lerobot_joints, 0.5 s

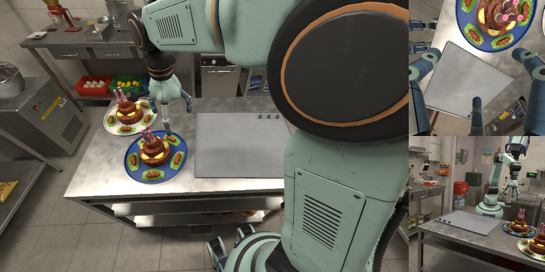R joints -21 10 89 -3 72 39, 438 162 1126, 1 1 -100, 95 -30 0, 117, tips 0 -67 148, 57 33 148, -57 33 148. Torso joints 255. Base. Head -20 52. Camera 45 184 1497, 59 -21 -78, -34 -94 0
{"j1.pos": -20.9, "j2.pos": 9.8, "j3.pos": 89.0, "j4.pos": -3.1, "j5.pos": 72.5, "j6.pos": 39.0, "grip.pos": 82, "thumb_x.pos": 0.0, "thumb_y.pos": -66.9, "thumb_z.pos": 147.6, "index_x.pos": 57.3, "index_y.pos": 33.0, "index_z.pos": 147.9, "middle_x.pos": -57.1, "middle_y.pos": 33.1, "middle_z.pos": 147.9, "t1.pos": 255.0, "forward.pos": 0.0, "left.pos": 0.0, "turn_left.pos": 0.0, "pan.pos": -19.6, "tilt.pos": 51.5}

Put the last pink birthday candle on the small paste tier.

{"j1.pos": -16.7, "j2.pos": -3.6, "j3.pos": 105.5, "j4.pos": -2.7, "j5.pos": 69.5, "j6.pos": 34.8, "grip.pos": 100, "thumb_x.pos": 0.0, "thumb_y.pos": -82.8, "thumb_z.pos": 146.5, "index_x.pos": 70.5, "index_y.pos": 40.4, "index_z.pos": 146.2, "middle_x.pos": -71.1, "middle_y.pos": 41.1, "middle_z.pos": 146.9, "t1.pos": 255.0, "forward.pos": 0.0, "left.pos": 0.3, "turn_left.pos": 0.0, "pan.pos": -19.6, "tilt.pos": 51.5}
